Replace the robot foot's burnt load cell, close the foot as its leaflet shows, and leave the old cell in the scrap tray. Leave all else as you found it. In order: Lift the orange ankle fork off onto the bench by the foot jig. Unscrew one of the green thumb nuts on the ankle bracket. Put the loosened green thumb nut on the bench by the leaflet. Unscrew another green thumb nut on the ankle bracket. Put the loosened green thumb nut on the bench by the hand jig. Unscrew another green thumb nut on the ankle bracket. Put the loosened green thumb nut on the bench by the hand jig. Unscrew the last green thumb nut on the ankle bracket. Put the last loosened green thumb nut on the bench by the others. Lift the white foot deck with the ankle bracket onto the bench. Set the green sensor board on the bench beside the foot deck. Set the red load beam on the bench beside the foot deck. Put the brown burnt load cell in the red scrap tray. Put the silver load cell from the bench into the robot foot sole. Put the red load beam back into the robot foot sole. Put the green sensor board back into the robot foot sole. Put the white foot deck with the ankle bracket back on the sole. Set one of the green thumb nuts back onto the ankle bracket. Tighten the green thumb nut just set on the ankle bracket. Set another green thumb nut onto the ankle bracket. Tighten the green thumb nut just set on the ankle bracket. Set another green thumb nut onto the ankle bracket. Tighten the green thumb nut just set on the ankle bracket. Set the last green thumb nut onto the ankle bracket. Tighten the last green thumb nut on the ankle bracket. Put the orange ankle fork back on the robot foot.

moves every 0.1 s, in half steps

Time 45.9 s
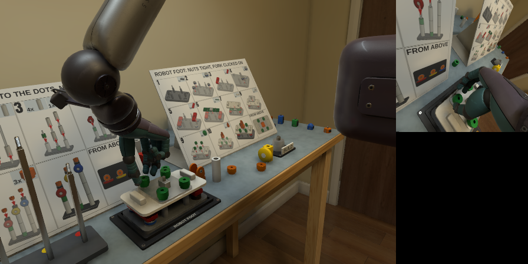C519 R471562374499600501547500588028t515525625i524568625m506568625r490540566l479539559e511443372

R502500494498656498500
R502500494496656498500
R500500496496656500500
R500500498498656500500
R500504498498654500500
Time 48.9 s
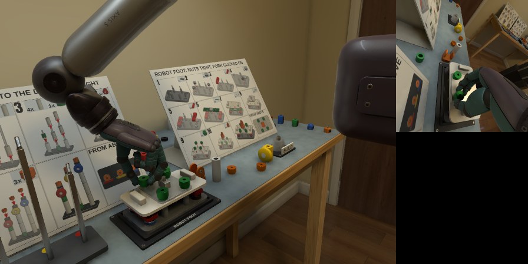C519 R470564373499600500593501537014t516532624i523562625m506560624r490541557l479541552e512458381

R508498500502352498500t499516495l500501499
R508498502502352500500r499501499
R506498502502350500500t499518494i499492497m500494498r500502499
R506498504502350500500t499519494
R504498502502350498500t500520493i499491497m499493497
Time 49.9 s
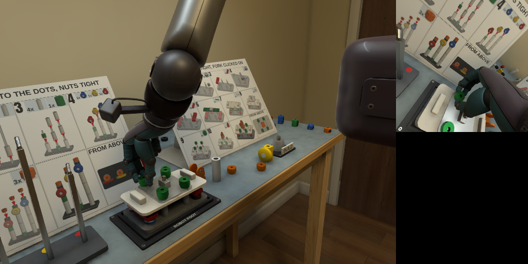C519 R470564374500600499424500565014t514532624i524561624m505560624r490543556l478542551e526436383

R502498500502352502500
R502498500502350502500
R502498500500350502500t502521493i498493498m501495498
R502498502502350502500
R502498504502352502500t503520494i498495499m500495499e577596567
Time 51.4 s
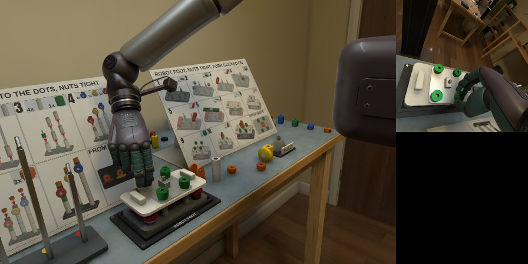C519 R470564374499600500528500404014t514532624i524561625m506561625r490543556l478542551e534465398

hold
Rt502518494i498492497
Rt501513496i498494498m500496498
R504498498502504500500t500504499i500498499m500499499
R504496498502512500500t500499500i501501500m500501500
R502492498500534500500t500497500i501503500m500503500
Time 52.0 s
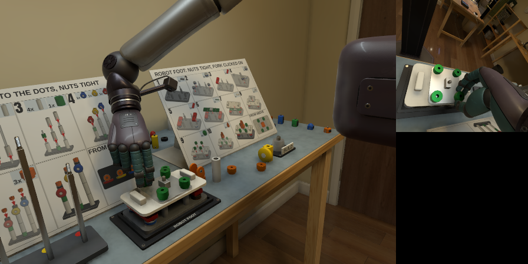C519 R471564373500600500526500403017t513530625i524562625m506562625r490543556l478542551e534465398

R502488500500560500500t500496499i500505500m500505500
R502488500500596500500t501495499i500506500m500506500r500498504l500498504
R504492500500626500500t502496500r500499503l500499503
R504494500500646502500r500498507l501498506
R502496500498654502500t501500500i499501500r500499504
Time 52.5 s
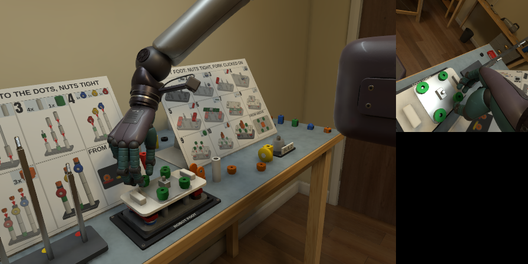C519 R471563373501600501453501412029t515524624i524568625m506568625r490541561l478540555e547457402

R502496500498656502500t500501500r500500504l500500503
R502496500498658502500r500500502l500500502
R502496500500658502500r500500502l500500502
R502498502500658502500r500500502e401404415
R504496504502658502500r500500502e379422401
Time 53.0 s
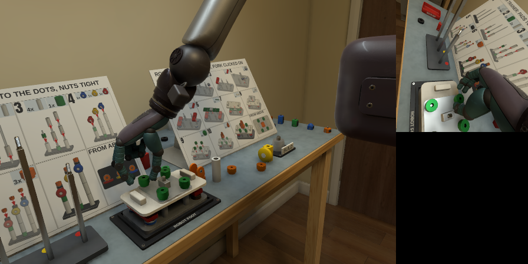C519 R470563372500600498400500500028t515525624i523569625m506568625r490541565l478539559e544438395

R506496508504660500500r500499501e371450397
R508496508506658498500r500499501e375472397
R508498506504658496500e387494407
R510502502504658496500e399516421
R508504498502656496500e415536441
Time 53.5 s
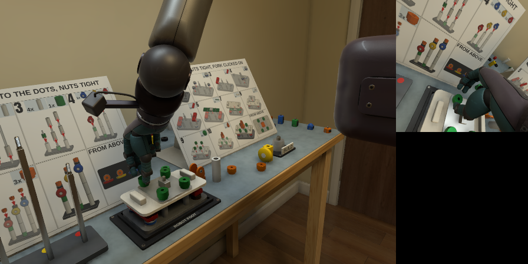C519 R470562374498600499455500589029t515525624i523569625m506568625r490540566l478539559e522433377

R508508494502642496500e430548461
R506510492500620496500
R506508492500582496500t501501500
hold
hold
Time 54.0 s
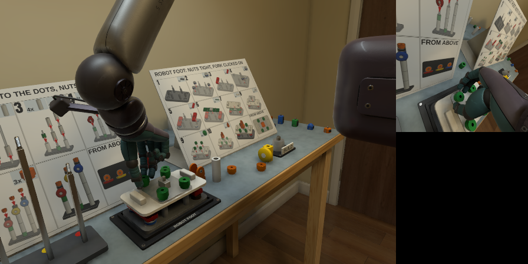C519 R471564373500600500519500598028t515525624i523569625m506568625r490540566l478539559e512440372

hold
hold
hold
Rt500504500i500497500m500496500
hold
Rt500504500m500496500
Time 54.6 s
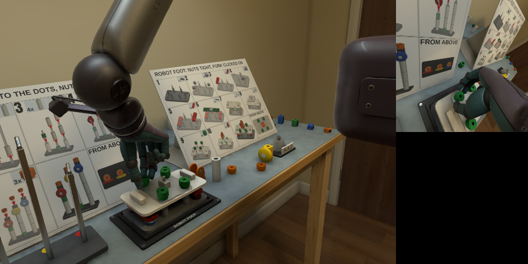C519 R470564373500600500520500598023t515528624i523567625m506565625r490540566l478539559e512441372

Rt500504500i500497500m500496500
Rt500504500m500496500
Ri500497500
Rt500499500i500497501m500501500
Rt500506498i500499500m500497499
Rt502519494i499494498m500491496r500500498l501500498
Rt502524491i499492496m500489495r500500497
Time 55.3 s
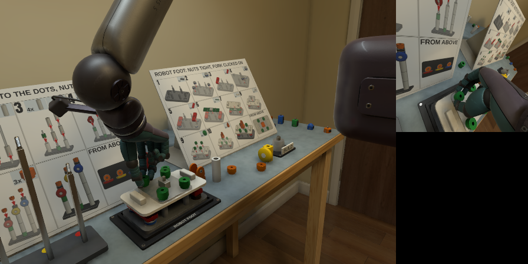C519 R470564373500600500520500598016t515531624i523562625m506562625r490540566l479539559e512441372

R504498500500490500500t502518494i499494497m500491496l501500497
R504498500500468502500t502520493i499493497m499490496r500500497
R506498502500438502500i498492498r500500497l500500498
R504498504500404502500t501521493l500500498
R504498504500380500500t500522491i499491497m500490495r500500497l500500498
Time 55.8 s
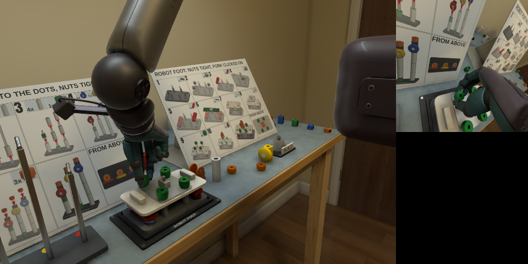C519 R470564373500600500492500600014t517533624i523562624m505560625r490540561l479539555e514437373

R504498502500364500500t500525490i499490497m500489495l500501498e558466537
R504498502500360500500t500526489r500501497l500501498
R504498502500358500500l500501498
R502498500500356502500t500525490i498492497m500490496r500501498l500501498e603506583
R502498500500356502500t500523491i499493497m500491496
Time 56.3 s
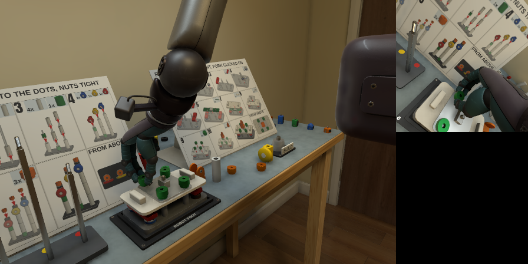C519 R470564374500600499414501551013t516532624i523561624m505560624r490541558l478541552e528433382

R502498500500356502500t500521493i499494498m500492497r500501499l500501499
R500498500502356502500t500520493i499495498m500493497
R500498502502356502500t500519494i499496499r499501499e619604597
R500498502502356502500t501518494i499497499m501494497r499501499
R500498502500358502500t501518494e549622557
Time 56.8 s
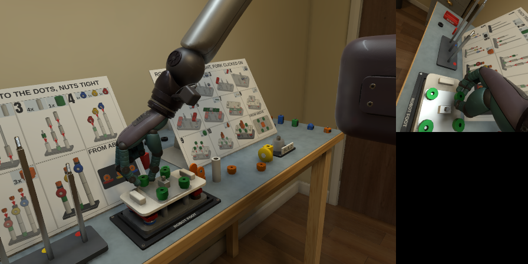C519 R470564373501600500410501456014t515532624i523561624m505560625r490542556l478542551e550446400

R500498502498358502500r500501499
R500498500498358502500t501519493m500493497
R500498498498358502500t501521492i499494498m499491496
R500498498498364500500t501523491i499492497m499489495
R502498496498376500500t501525490i499490497m499488495
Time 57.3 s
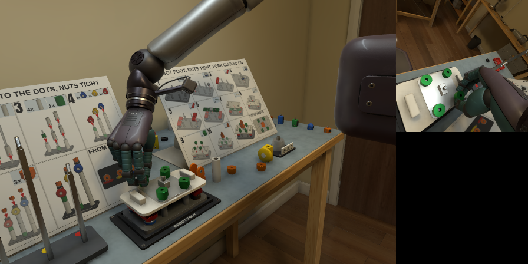C519 R470564374500600501487501401013t515533624i523562624m506561625r490543556l478542551e544464403

R502498496498404498500t501525490m500487495
R504496496498442498500m500487494
R504494496t502525490
R504490496t502523491i498492497m500488495
R502490496500496500500t502519493i498494498m500490496
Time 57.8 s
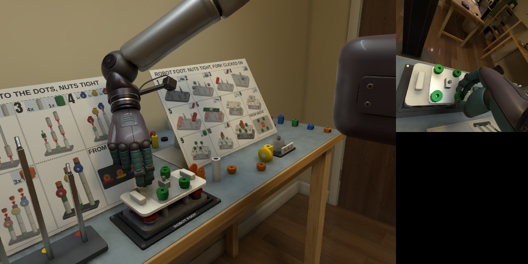C519 R470564374500600500529500404013t515533624i524561624m506561625r490543556l478542551e535467399

Rt501513496i499497499m500493497
Rt501512496
Ri499497499m500493497
Rt500512497
Rt500513496i499496499
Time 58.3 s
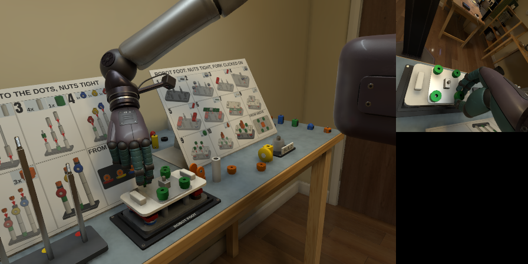C519 R470563373500600500529500404014t515533624i524562625m506562625r490543556l478542551e535467399

Rt501515495i499495498m500492496
hold
hold
Rt501516495
Rt501517494i499494498m499490496
Rt501518494i499493498
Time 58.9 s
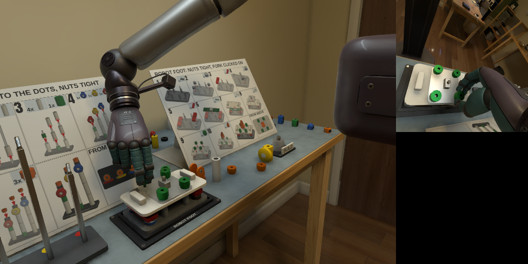C519 R470563373500600500529500404014t515533624i524562624m506562625r490543556l478542551e535467399

hold
hold
R506488502500512500500
R514476510500528500500
R536468532500556500500
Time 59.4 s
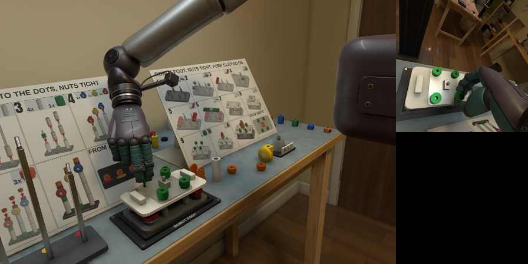C519 R471561374500600500521500402013t515533624i524562624m506561625r490543556l478542551e537465400

R561468559500584502500
R589472587500606502500t501516495i498494499
R611478603498620502500t501518493i498493498m500490495
R621482613498624500500t502520492i498492497m500489494
R625488617498624500500t501517494i499493497m500490495
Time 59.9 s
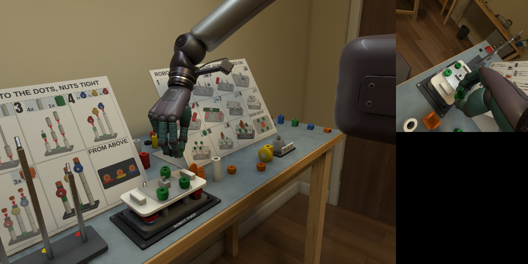C519 R490556392500600500448500414013t515534624i523562625m506561625r490543556l478542551e568454406

R627492619500622500500t501518493i499492497m500489495
R627494619500620500500t502524490i498489496m500487494
R627498619500618500500t502526489i498488496m500486494
R625500619500616500500
R625502617500616500500
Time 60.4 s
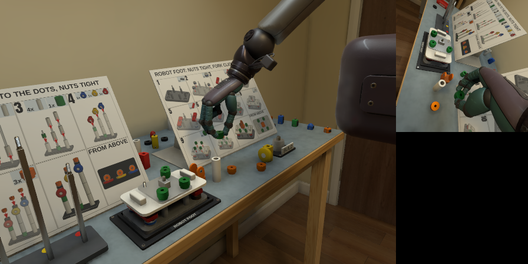C519 R515556417500600499402500481013t516534623i524562624m506562625r490543556l478542551e598445399

R625504617502616500500t502524490
R625506617502616500500t502523491i498489497
R625510617502616500500t501522492i498490497m499487494
R625512619502616498500t501521492i498491497
R625516619502616498500t501519493i498492497m499488495
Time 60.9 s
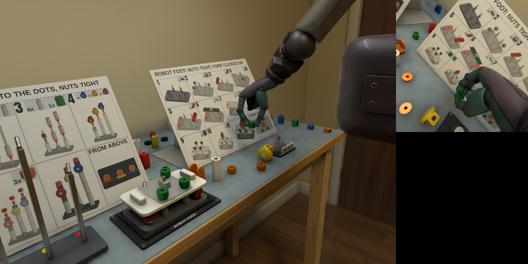C519 R541558441500600499419500559013t515534624i524562625m506562625r490543556l478542551e608438392

R623518619502616498500t501517494m500489495
R623522617502618498500t501516495i498493498m500490496
R621528617502620498500
R617532613502618498500t501517494
R597530597502602498500
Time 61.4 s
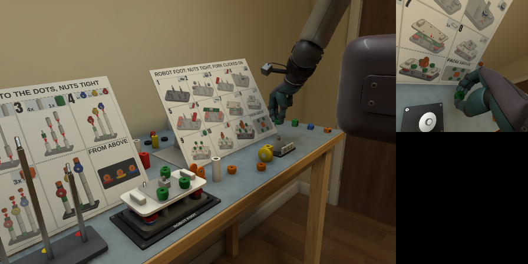C519 R566564464499600498489502599014t515533624i523562625m506562625r490543556l478542551e592435396

R573528577502584498500t501516495e354528530
R555526559502570496500
R547530549502562496500t501516494
R536534540502556498500
R526538532502548498500
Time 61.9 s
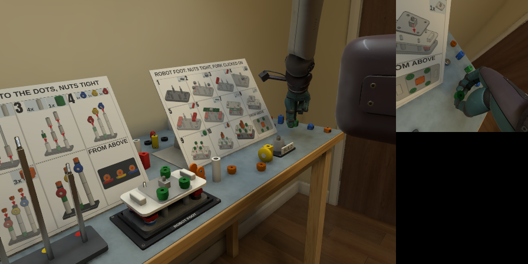C519 R579572474499600498537502593014t515533624i523562625m506561625r490543556l478542551e562444402

R514536528504540498500e286648472
R502530526504530498500t501519493i499492497m500489495e332648466
R494530518504518498500t501520493i499491497e398614473
R494528506t500517494i499492497e450574485
R496520500t500513496i499495498m500491496e480538494
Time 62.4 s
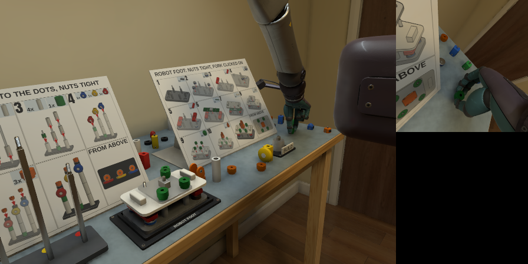C519 R580579478500600500553500585013t515533624i524562624m506561625r490543556l478542551e533467398

Re492518498
hold
Rt500515495m499491496
hold
Ri498494498
Rt501516494
